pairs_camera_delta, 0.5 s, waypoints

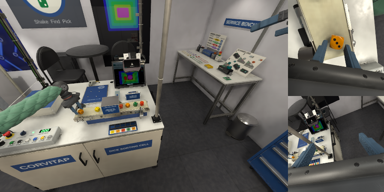R 441 -234 395, -22 -13 97, 98 0 22, 110. L -500 113 853, 28 80 53, -28 59 -75, 42. Base. Camera 1603, 0 -79 -62

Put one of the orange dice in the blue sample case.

R: position x=+0 y=+0 z=+0 rotation rx=+0.1 ry=+0.0 rz=+0.0 | L: position x=+0 y=+2 z=+2 rotation rx=-0.1 ry=+0.3 rz=-0.3 grip=-40 | base forward=+0 left=+0 turn_left=+0.0
